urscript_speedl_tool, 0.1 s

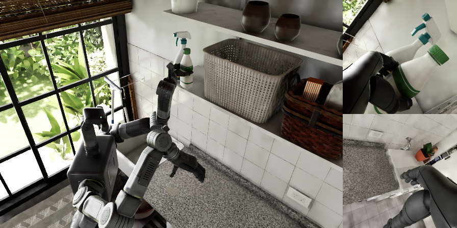R 64 804 714, 0 100 0, 100 0 -2, 96, tips 15 -12 123, 21 106 124, 4 106 125, -13 107 122, -28 104 102. L 76 570 1196, 81 8 58, 58 5 -82, 61, tips 14 -11 124, 20 -87 127, 4 -87 126, -13 -87 122, -27 -88 110. Camera 1412, 0 58 82, 100 0 0

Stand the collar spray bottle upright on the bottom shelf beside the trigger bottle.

speedl(in_tool([0.000, 0.000, 0.000, 0.00, 0.00, 0.00]), a=5) # right
rq_move(0) # right
set_thumb([0.000, 0.000, 0.000]) # right
set_index([0.000, 0.000, 0.000]) # right
set_middle([0.000, 0.000, 0.000]) # right
set_ring([0.000, 0.000, 0.000]) # right
set_little([0.000, 0.000, 0.000]) # right
speedl(in_tool([0.003, 0.002, 0.094, 0.00, 0.00, 0.00]), a=5) # left
rq_move(132) # left
set_thumb([0.000, 0.000, 0.000]) # left
set_index([0.000, 0.000, 0.000]) # left
set_middle([0.000, 0.000, 0.000]) # left
set_ring([0.000, 0.000, 0.000]) # left
set_little([0.000, 0.000, 0.000]) # left
